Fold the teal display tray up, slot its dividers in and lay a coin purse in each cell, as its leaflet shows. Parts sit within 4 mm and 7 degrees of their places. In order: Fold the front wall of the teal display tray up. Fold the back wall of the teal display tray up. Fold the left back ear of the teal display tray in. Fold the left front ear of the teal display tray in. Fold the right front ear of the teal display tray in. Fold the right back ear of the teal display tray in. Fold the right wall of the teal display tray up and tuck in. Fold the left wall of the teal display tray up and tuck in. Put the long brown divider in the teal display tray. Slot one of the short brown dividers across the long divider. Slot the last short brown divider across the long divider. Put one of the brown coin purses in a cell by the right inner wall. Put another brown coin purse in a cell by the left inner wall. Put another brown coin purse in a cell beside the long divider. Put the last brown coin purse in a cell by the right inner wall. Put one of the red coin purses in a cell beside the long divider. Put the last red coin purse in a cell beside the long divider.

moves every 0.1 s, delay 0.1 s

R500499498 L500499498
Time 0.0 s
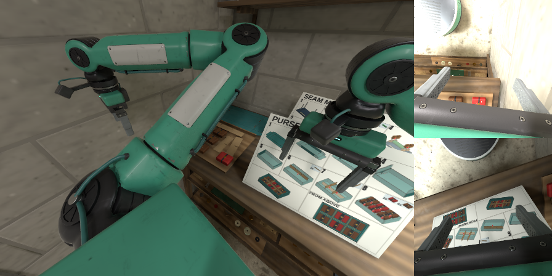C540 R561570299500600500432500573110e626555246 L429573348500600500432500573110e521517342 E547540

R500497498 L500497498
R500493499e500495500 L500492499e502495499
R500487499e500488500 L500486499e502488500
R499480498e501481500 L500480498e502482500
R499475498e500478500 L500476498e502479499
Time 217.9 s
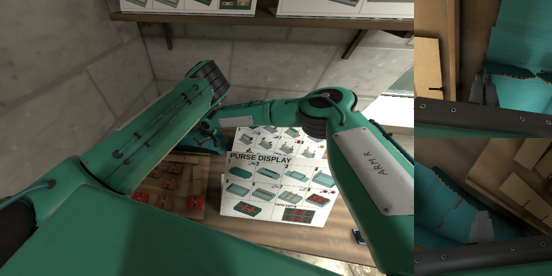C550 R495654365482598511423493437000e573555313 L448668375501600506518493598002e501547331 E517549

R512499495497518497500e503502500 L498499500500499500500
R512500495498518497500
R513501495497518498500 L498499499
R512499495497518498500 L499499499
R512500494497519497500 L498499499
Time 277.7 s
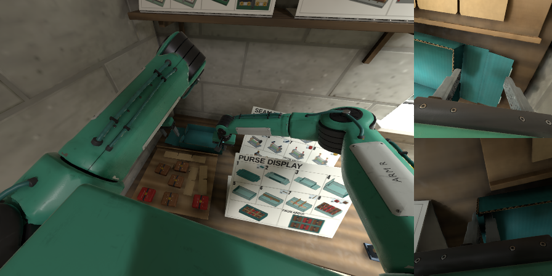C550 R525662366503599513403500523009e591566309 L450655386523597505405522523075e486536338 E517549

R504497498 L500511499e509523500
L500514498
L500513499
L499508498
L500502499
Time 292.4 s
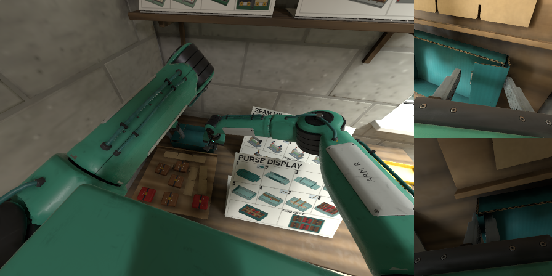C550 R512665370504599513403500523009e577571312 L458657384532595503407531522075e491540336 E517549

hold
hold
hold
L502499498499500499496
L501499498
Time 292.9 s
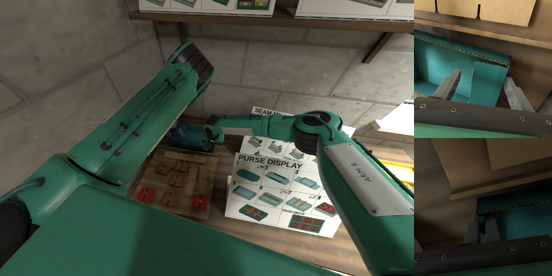C550 R510665371504599513403500523009e576571312 L458656384532595503407530522074e491540336 E517549

L502499498500500499496
hold
L502499498500500499496
hold
L502500498499500499496
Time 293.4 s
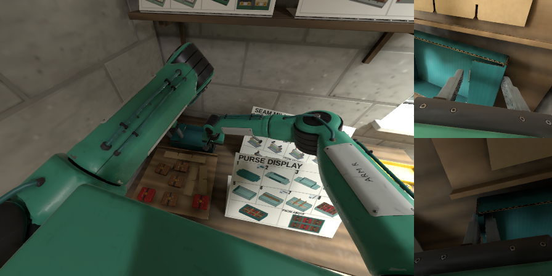C550 R511665371503599513403500523009e576571312 L457656384531595503407530522066e491540336 E517549

hold
L503500499500500498496
L502499499
L503499498499500498496
L502499498499500499500
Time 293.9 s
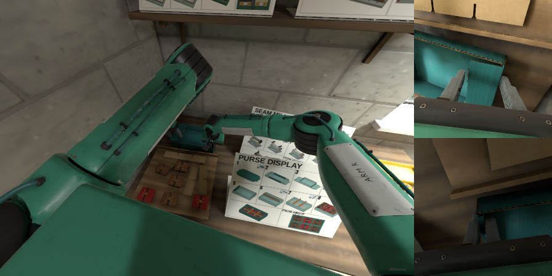C550 R511665371503599513403500523009e576571312 L456657385531595504407530522057e490541337 E517549

L503500498500500499496
L502500498
L503499498499500498496
L502499498
L503500498500500498496
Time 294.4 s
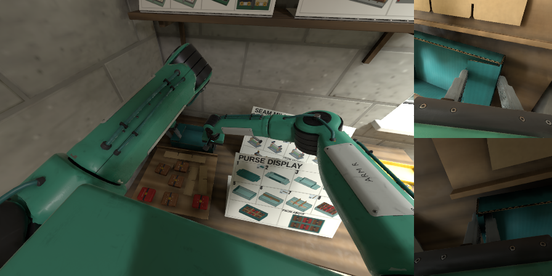C550 R511665371503599513403500523009e576571312 L455657385531595503407530522052e490541337 E517549

L502500498500500499500
L503500498499500499496
L503499498
L503499498500500498496
hold
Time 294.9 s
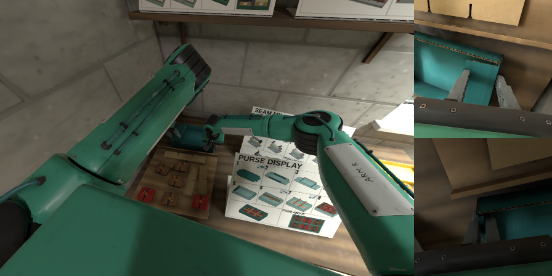C550 R511665370503599513403500523009e576571312 L454657385531595503407530522043e489541337 E517549

L503500498500500498496
hold
L503500498499500499497
hold
L503500498
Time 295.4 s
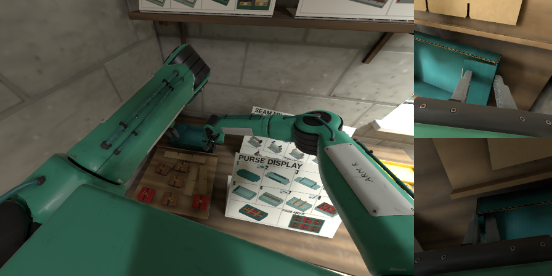C550 R511665370504599513403500523009e576571312 L454657385531595503407530522038e489541338 E517549

L503500499500500499500
L502500499
L501499499500500500500
hold
L501500498
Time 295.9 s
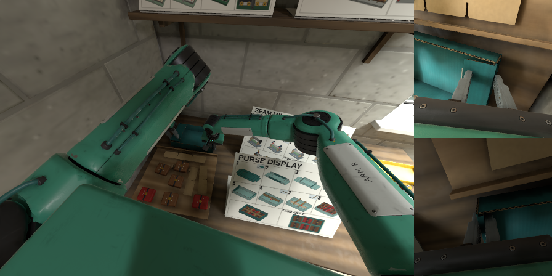C550 R510665371504599513403501523009e576571312 L453658385530595503407529522038e489542338 E517549

hold
hold
hold
L502499499501500502500
L502500499501500505500
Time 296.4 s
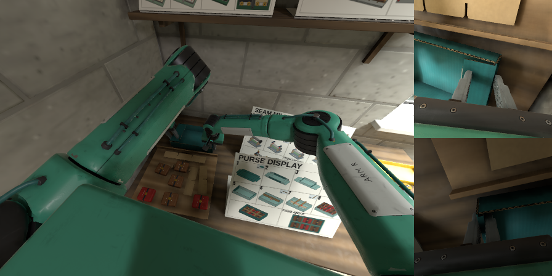C550 R510665371504599513403501523009e576571312 L453658385530595503407529522038e489542338 E517549

L502501499501500507500
L502502498502500507500
L502502498502500506500
L502503498501500506500
L502505498501500507500
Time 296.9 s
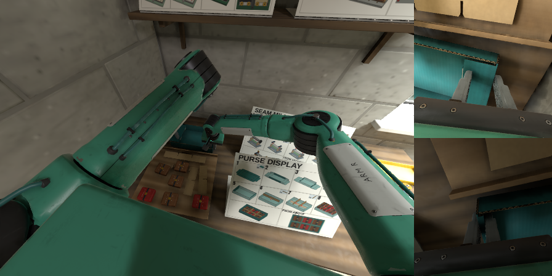C550 R510665371504599513403500523009e576571312 L453659385518598507404517523038e495543334 E517549

L502506498502500507500
L502506498501500506500
L502506498501500505500
L502508498501500504500
L502508498501500504500
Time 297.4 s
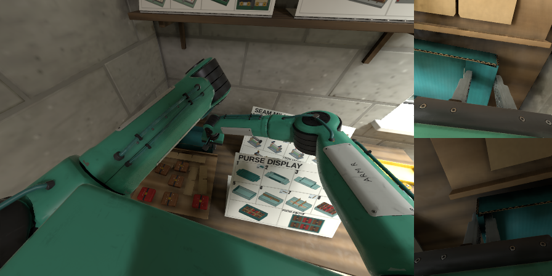C550 R510665371504599513403500523009e576571312 L453660385507599509403504523038e501546331 E517549

L502508498e501507500
L502508499500500502500
L502509499
L502508498
L502506498500501500500
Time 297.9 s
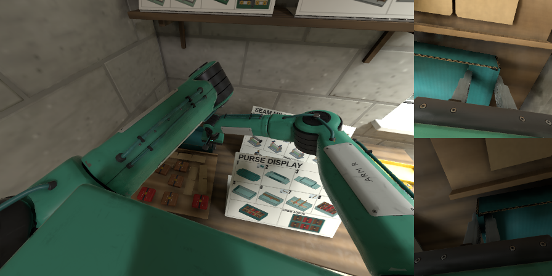C550 R510665371503599513403500523009e576571312 L453663385502599510403500523038e503548330 E517549

hold
hold
hold
R499501498500500500521 L501503498500500499494
hold
L500503499499500499494
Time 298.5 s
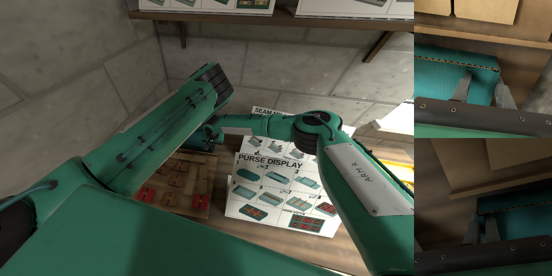C550 R510665371504599513403500523010e576571312 L453663385502599511403500523036e503548330 E517549

R500499499 L500502499499500500494
L499502499500500500494
L500501499500500500494
L499501499500500500494
L499501499500500500494
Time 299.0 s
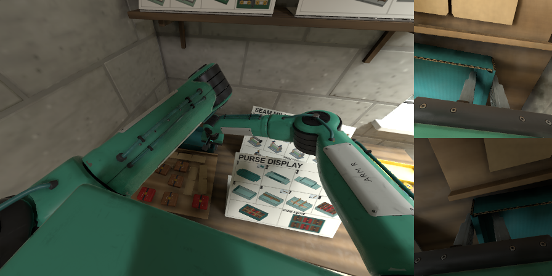C550 R510665370503599513403500523030e575571312 L452664385502599510403500523022e503549330 E517549

L499502499
L498502499500500500494
hold
L498503499
L498503499501501502504
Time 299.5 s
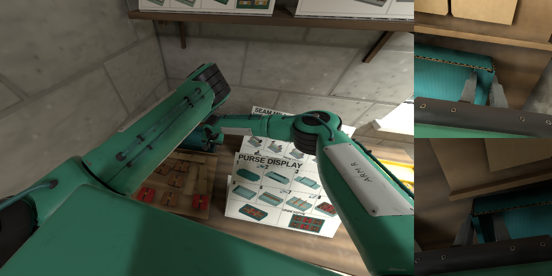C550 R510665370503599513403500523030e575571312 L452664385504599509403502523020e501549331 E517549

L497504499
L496504499
hold
L495505500
hold
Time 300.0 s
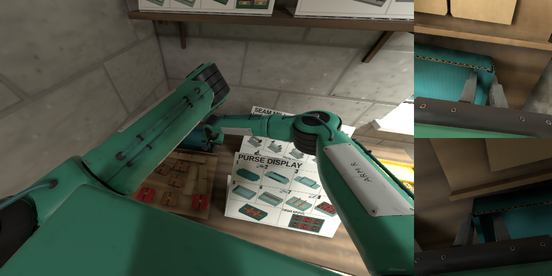C550 R510665371503599513403500523030e575571312 L452664386504599510403502523020e501549332 E517549

L495505499
L495505499
hold
L495505499
L495506499
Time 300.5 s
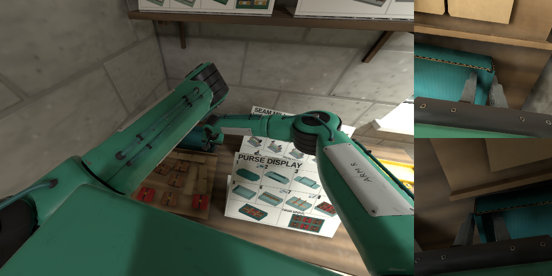C550 R510665371503599513403500523030e575571313 L451664386504599509403502523020e500549332 E517549

L494506499
L495506499
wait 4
R499500500
hold
R498500500
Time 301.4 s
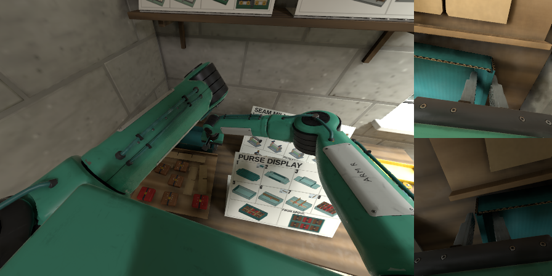C549 R510665371503599513403500523030e575571313 L451664386505599509403502523020e500549333 E517549

R499500500
hold
L496506499501500502490
hold
hold
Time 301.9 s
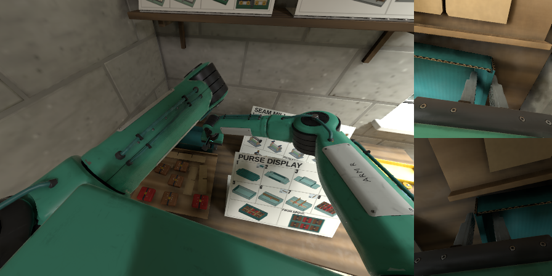C549 R509665371503599513403500523030e575572313 L450664386505599509403503523020e500549333 E517549

hold
L497506499
hold
hold
L498507499501500503514
L498508499501500503507
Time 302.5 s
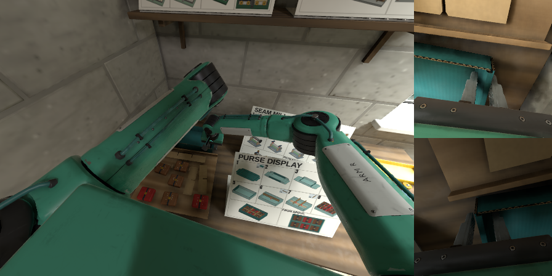C549 R509665371503599513403500523030e575572313 L450664386505599509403503523019e500549333 E517549

L500508499
L501503498
L502502497
L502502497
L502502498
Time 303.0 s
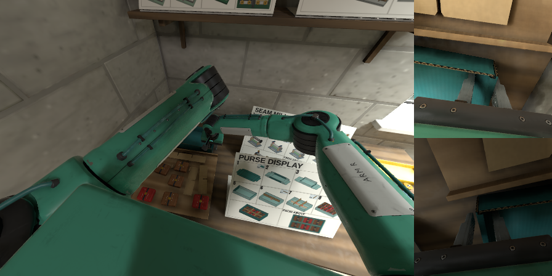C550 R510665370504599513403500523030e575571312 L451667385503599510403500524027e501551332 E517549

L502502499
hold
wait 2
L501501499500500500490
L500500499500500500490
L499499499500500500490
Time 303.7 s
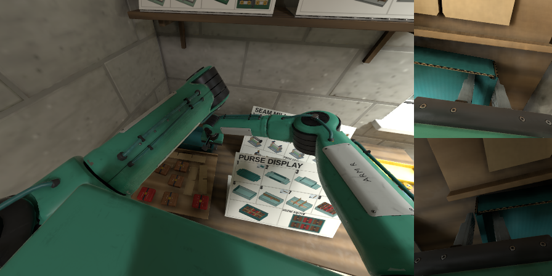C550 R510665371504599513403500523030e575571312 L451667385503599510403501524024e501551332 E517549

L498499499500500501490
L498499499500500502490
L498498499501500502490
L498499499501500502491
L499499499500500502492
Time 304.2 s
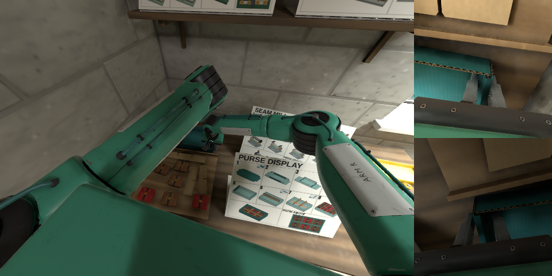C550 R510665370504599513403500523030e575571312 L451667385504599510403502523014e500551332 E517549

L499499499500500502493
L500499499501500502495
hold
hold
L500500499
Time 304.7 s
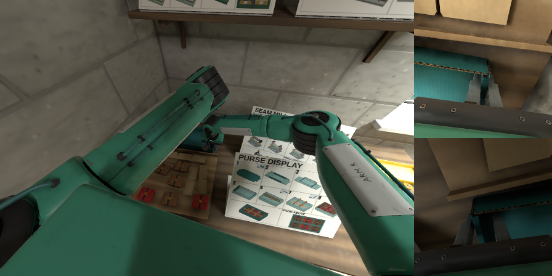C550 R510665370504599513403500523030e575571312 L450667385502599510403500524008e501551331 E517549

L500502499
L500503499
L500504499
L500506499
L500507499
L500509499
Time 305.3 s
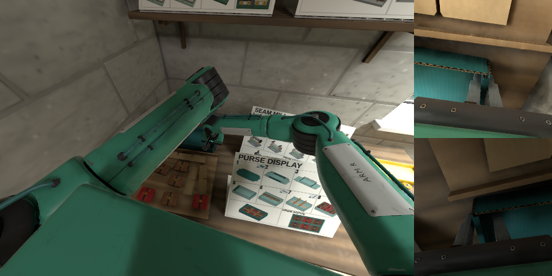C550 R510665371503599513403500523030e575571312 L450667386502599510403500524008e501551332 E517549

L500510499
L500510499500500499505
hold
hold
hold
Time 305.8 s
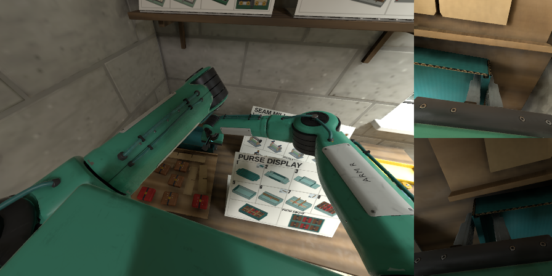C549 R510665371503599513403500523030e575572313 L450667386503599510403500524009e500552333 E517549

hold
hold
hold
hold
hold
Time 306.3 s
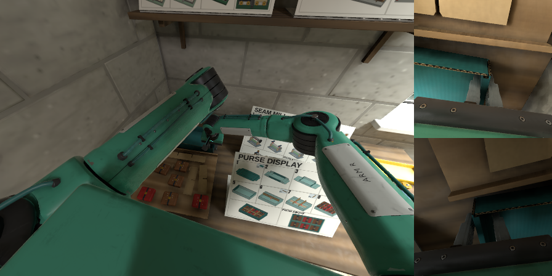C549 R510665371503599513403500523030e575572313 L450667386503599510403500524009e500552333 E517549

hold
L500506499
L500504499
L500502499
L500500499
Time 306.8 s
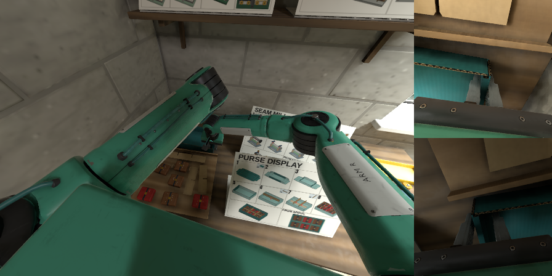C550 R510665371503599513403500523030e575572312 L450667386503599510403500524009e500552332 E517549

hold
hold
L500500499500500500514
L500500499500500500508
hold
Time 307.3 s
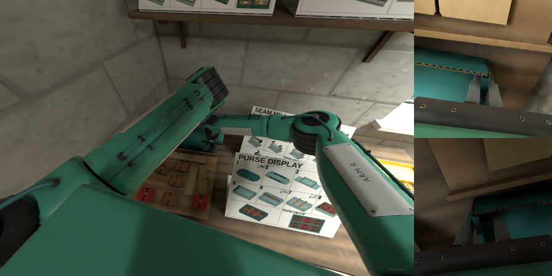C550 R510665371504599513403500523030e575571312 L450667385503599510403500524019e501551332 E517549

hold
hold
hold
L501493499
L501488500
L501486500
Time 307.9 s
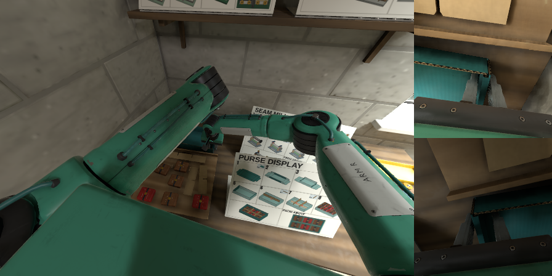C550 R510665370504599513403500523030e575571312 L450666386503599510403500524017e501551331 E517549

L500486500
L500484501e500492499
L501483503
L502483503
L502484503
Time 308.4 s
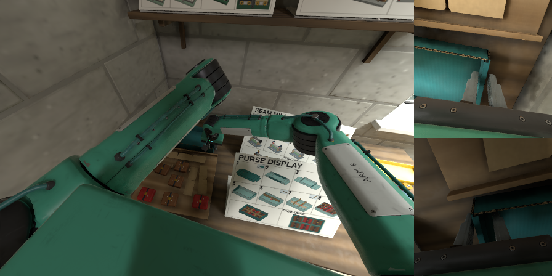C550 R510666370504599513403500523030e575571312 L451659387503599510403500524017e502546330 E517549

L501489502
hold
hold
hold
hold
L502499500499500501483
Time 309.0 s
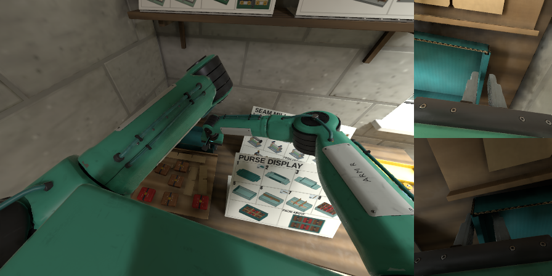C550 R510666370504599513403500523030e575571312 L451655388503599510403500524017e502544329 E517549

L504498502498500501500
L506498504
L505499503498500500500
L503499501
hold
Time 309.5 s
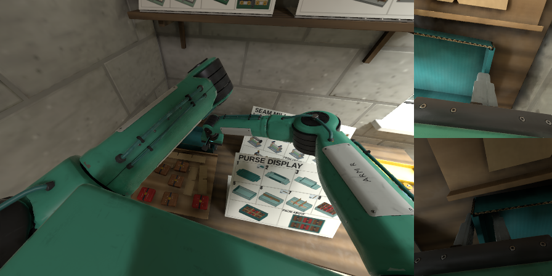C550 R510666370504599513403500523030e575571312 L453655390502600507403500524000e503545329 E517549

hold
L501501499
L501503499
L501504499
L500503499
L500504498
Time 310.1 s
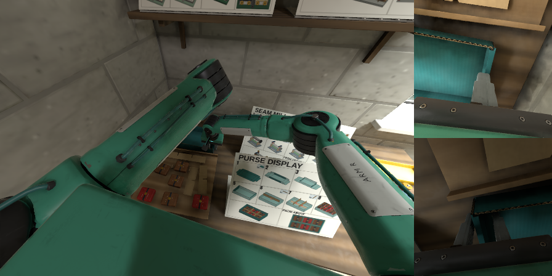C550 R510666370504599513403500523030e575571312 L453656390502600506403500524000e502546330 E517549

L500505498
L500507498
L500508498
L500508498
hold
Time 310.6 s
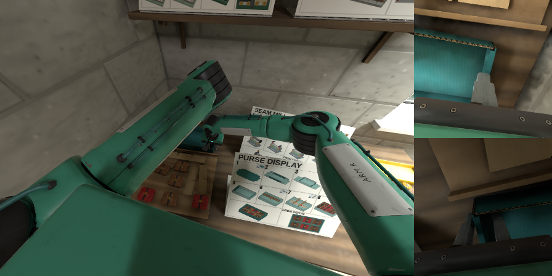C550 R510666371503599513403500523030e575572313 L453657391502600507403500524000e502547331 E517549

hold
hold
R500499500500500500470 L499502498500499500526
L499497498
L499491498500500500500
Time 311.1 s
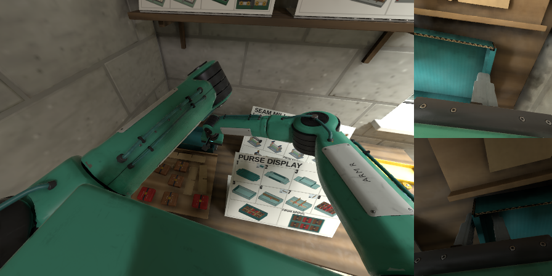C550 R510666371503599513403500523019e575572312 L453657390502600507403500523003e502547330 E517549

L495487499e497492501
R503497498 L497485499
R502498498 L500485499
L501485499
L500485499499501500500
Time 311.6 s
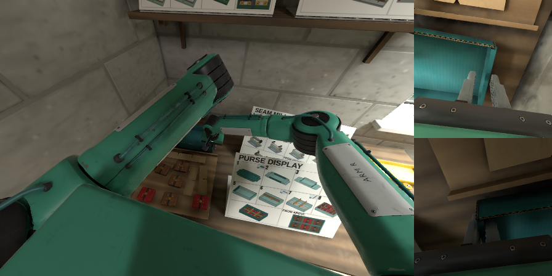C550 R510666370504599513403501523009e576571312 L452652390502600507403500523026e503543329 E517549

R497499499 L499486495497506499500
R494499500 L500486491494511499500
R492499500 L500486490493514499500
R493499501 L500486490493515498500
R493499501 L500486489493514498500
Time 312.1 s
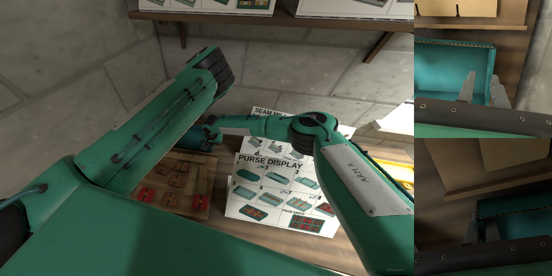C550 R508666371504599513403501523009e574572312 L452645387503600499407503536026e503539328 E517549

R493499500 L501486489492514498500
R493498500 L501486489492515499500
R493498501 L500486489493515499500
R493499501 L500485489493514498500
R493499500 L500486489492514498500e494494502
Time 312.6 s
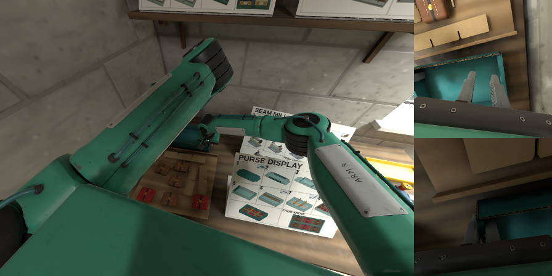C550 R504666372504599513403501523009e570573312 L452638382504599485420512559026e501536328 E517549

R492499500 L502487487492514496500
R491499501 L504489485493513494500
R491498501 L505489483493513493500
R490498501e488501499 L505490483493513492500
R490498501 L505489484493513492500
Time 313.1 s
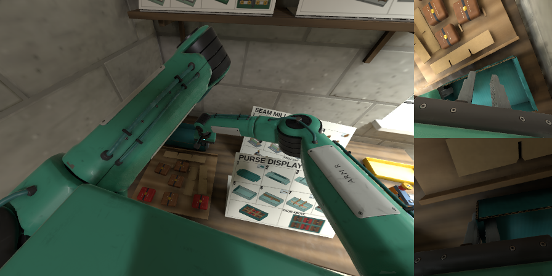C550 R500665373504599513403501523009e565574312 L453631376507595470439527574026e499531328 E517549

R491498502 L505490484493512493500
R490499501 L505490484492512493500
R491499501 L505489484492513493500
R491499501 L505489484493513493500
R490499501 L505489483493513493500
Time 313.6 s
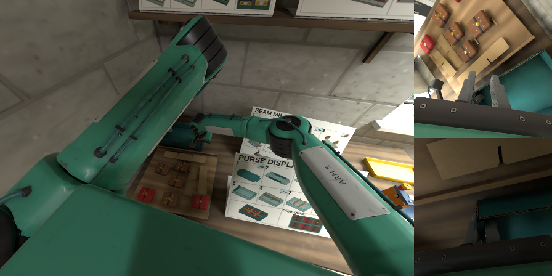C550 R495666374504599513403501523009e559576312 L455627369511590457459543580026e497528328 E517549

R491499500 L504489483493513493500
R492499500 L504490485493512493500
R495498500 L503493490495507495500
hold
hold
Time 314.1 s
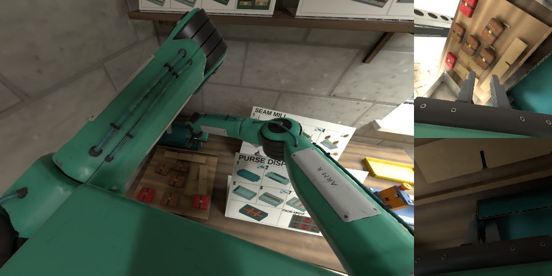C550 R490666375504599513403501523009e554577311 L457622361511582444485557580026e497525328 E517549

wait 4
R501498498
hold
hold
hold
R502487498501500500540
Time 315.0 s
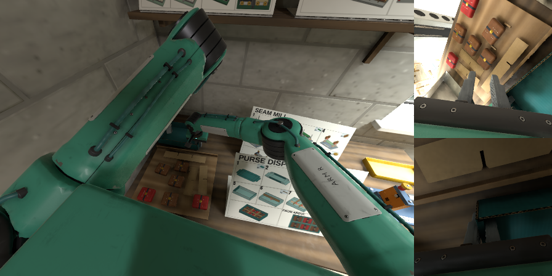C550 R490665375504599513403501523009e554577311 L457622361511582443485558580026e496525328 E517549

R502475498501500500540
R502469499500500500535e506481503
R500472498499499501500 Le497500502
R499481495499493500500
R500490492499486499500
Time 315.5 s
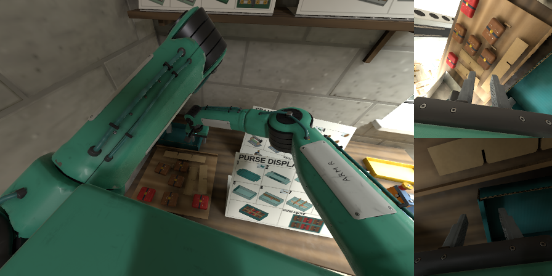C550 R490654375503599513403500522054e558569313 L457622361511582443485558580026e496525328 E517549

R501497489498483498500
R501496489498483498500
R500496489498482499500
R500496489498482499500
R500497489498482499500
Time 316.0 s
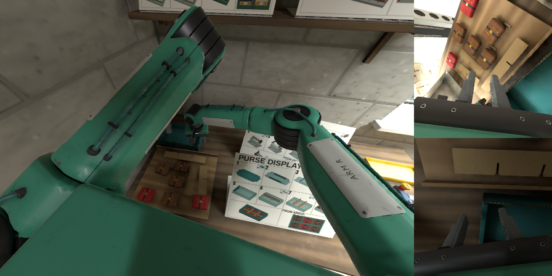C550 R490652370502599511400503493054e561567313 L457622361511582443485558580026e496525328 E517549

R500496489498482499500e502497501
R501496489498483498500
R500496489498483498500
R500496489498483499500
R500497489498482499500
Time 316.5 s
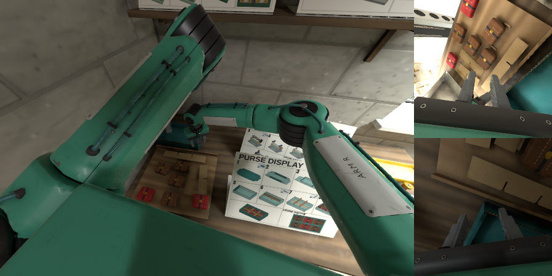C550 R490649365502600508408505462054e563564313 L457621361511582443485558580026e496524328 E517549

R501499490499483499500
R501502490499484499500
R501503490498484500500e502503500
R501503490498484500500
R501503490499484500500
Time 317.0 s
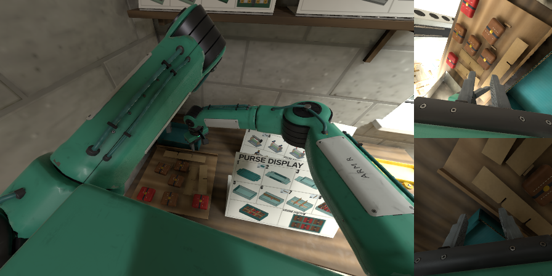C550 R490650361501600506424504435054e566565313 L457621361511582443485558580026e496524328 E517549

R501504490499484500500
R501503491499484500500
R501503490499484499500
R501504490499484499500e500502500
R502504491498484500500
